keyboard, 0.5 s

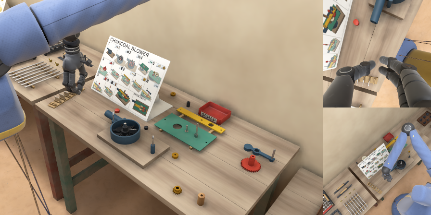R -350 739 1229, 1 100 0, -41 0 -91, 8, tips 0 -16 177, 15 15 178, -15 15 178. Base. Camera 889, 2 56 83, 100 -4 0

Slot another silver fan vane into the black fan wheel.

> a85 f21 w61 e4
